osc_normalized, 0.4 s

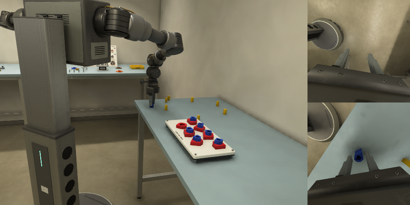R 528 -218 881, 0 0 -100, 99 11 0, 40. L 344 480 1005, 0 0 -100, 84 54 0, 56. Base. Camera -783 -839 1357, 86 40 -31, 43 -90 4

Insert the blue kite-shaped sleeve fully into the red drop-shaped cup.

[-0.002, -0.003, -0.004, 0.000, -0.001, 0.001, 0.60, 0.000, 0.000, 0.000, 0.000, 0.000, 0.000, -0.01, 0.000, 0.000, 0.000]
